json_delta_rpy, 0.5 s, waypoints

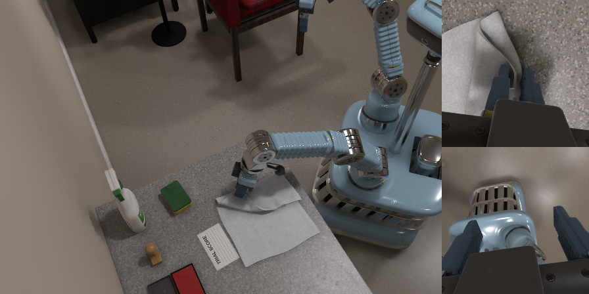R 424 -202 961, 0 0 -100, 0 -100 0, 94. L 444 564 934, 26 20 -94, 15 -98 -16, 18. Camera 166 1154 2188, 26 -48 -84, -94 -34 -10

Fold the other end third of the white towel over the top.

{"right": {"position": {"x": 0.2, "y": -0.6, "z": -0.7}}, "left": {"position": {"x": -0.3, "y": 3.2, "z": 0.5}, "rotation": {"roll": 0.1, "pitch": -0.2, "yaw": 0.1}}}
